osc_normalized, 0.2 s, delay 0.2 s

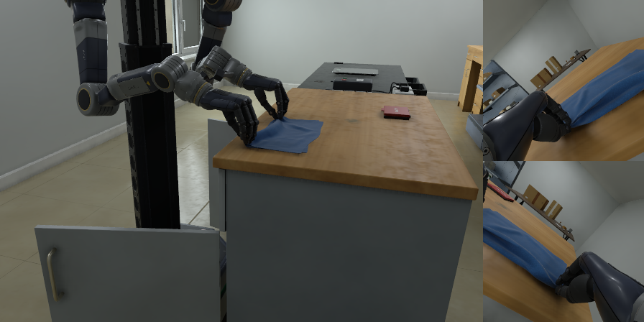R 551 58 871, 30 30 -91, 64 64 42, 0, tips 15 38 126, 22 49 125, 3 48 125, -13 47 121, -28 49 109. L 394 238 871, 30 30 -91, -64 -64 -42, 0, tips 15 -39 125, 22 -52 126, 4 -51 125, -13 -47 122, -27 -49 109. Camera 1360 -384 1151, -83 43 -35, 46 89 1

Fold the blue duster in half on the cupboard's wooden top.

[0.000, 0.000, 0.000, 0.000, 0.000, 0.000, 1.00, 0.000, 0.000, 0.000, 0.000, 0.000, 0.000, 0.000, 0.000, 0.000, 0.000, 0.000, 0.000, 0.000, 0.000, 0.000, 0.000, 0.001, 0.005, 0.000, 0.000, 0.000, 1.00, -0.003, 0.042, 0.009, 0.002, -0.040, 0.013, -0.002, -0.033, -0.001, -0.003, -0.038, 0.003, -0.010, -0.031, 0.003]
